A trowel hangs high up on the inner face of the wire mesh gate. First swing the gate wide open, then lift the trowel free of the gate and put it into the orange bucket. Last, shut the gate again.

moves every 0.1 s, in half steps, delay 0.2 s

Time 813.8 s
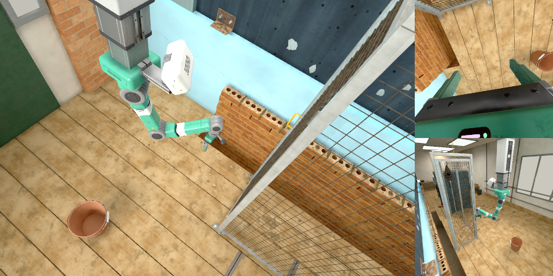C559 R553846443500600500441500420110e471815443

hold
B500503503
B500511509
B500522519
B500534529
B501544537
B502553544
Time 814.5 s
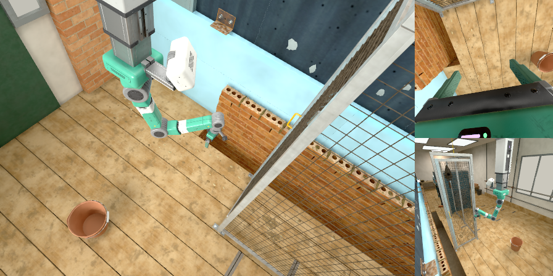C559 R557846451500600500444500417110e473815447

B504560550
B507565555
B510567557
B513567557
B515565556
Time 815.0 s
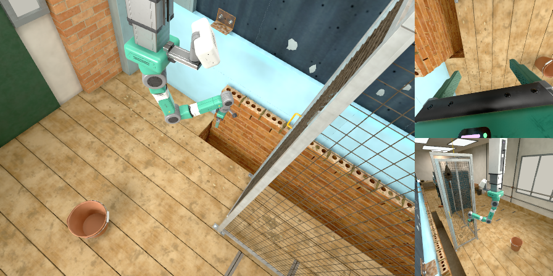C559 R572846494500600500459500409110e490815474

B517562554
B518556550
B518547543
B516538536
B513529527
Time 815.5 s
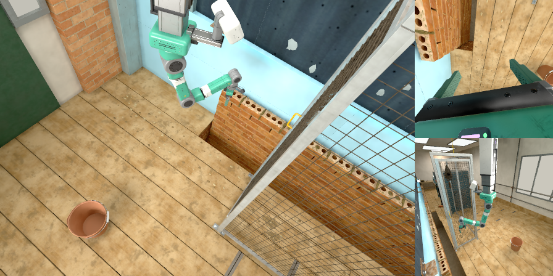C559 R586846542500600500478500403110e509815506

B509519518
B504509509
hold
hold
hold
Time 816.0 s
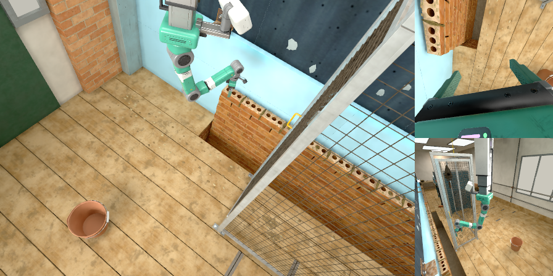C559 R590846559500600500485500401110e517815521

hold
hold
R509498490499500496500
R521496482497500489500
R538492466496500480500
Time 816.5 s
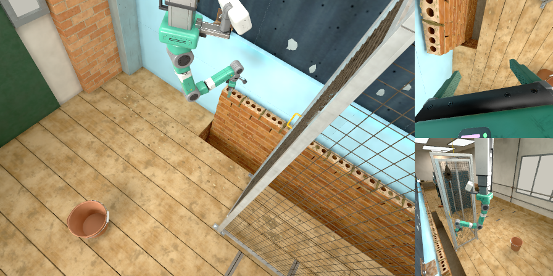C559 R590846558500600500485500401110e517815520

R553488454495502471500
R571486437493502462500
R583482426493502456500
R589480422493502451500
R589476422493502449500
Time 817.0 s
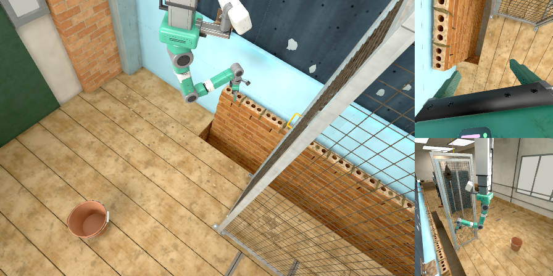C559 R603844546524597495484499401110e514816518

R589476420491502449500
R589474420491502449500
R589474422491502449500
R587474421491502451500
R587474421491500451500
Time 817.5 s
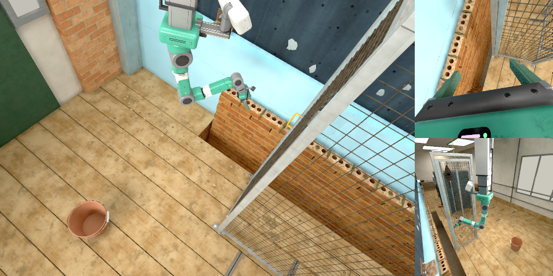C559 R625838525562578488482499402110e509817514

R585472420491500449500
R583470420491502449500
R579472427493502451500
R570474434493500456500
R558478443495500463500
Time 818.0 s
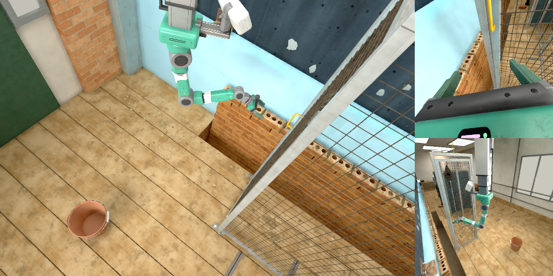C559 R647831504588545482480499402110e509817512

R543484459497500472500
R528490473497502482500
R513496487499500491500
hold
hold
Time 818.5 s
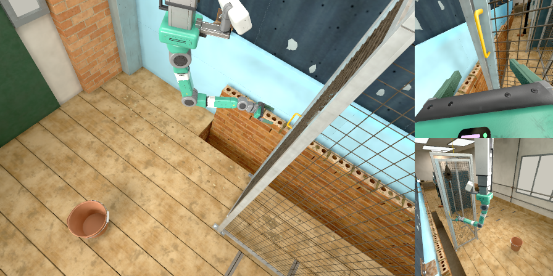C559 R658827493596521480479500402110e515816511

hold
R513496498500500500491
R532492493500500500467
R559486488
R576484485500500500477
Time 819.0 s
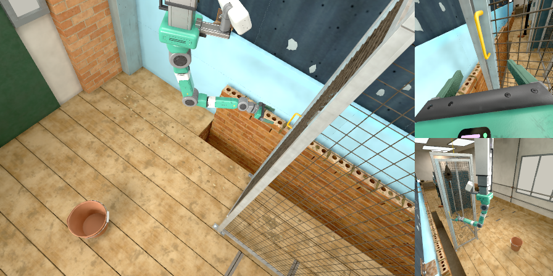C559 R660826492596520480480500402091e517816511

R583484483
R579488484500500500490
R568496486
R558504489500500500493
R549510491
